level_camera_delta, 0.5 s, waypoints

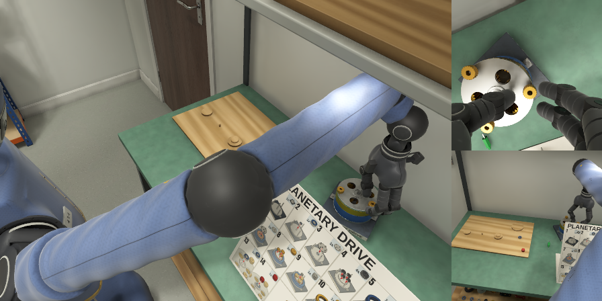R 369 728 535, 1 100 0, 13 0 -99, 29, tips 0 -27 176, 15 25 178, -15 25 178. Base. Camera 844, -1 71 71, 100 2 0

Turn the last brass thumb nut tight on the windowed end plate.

R500500495499431500499t500500500i500500500m500500500 B500500500
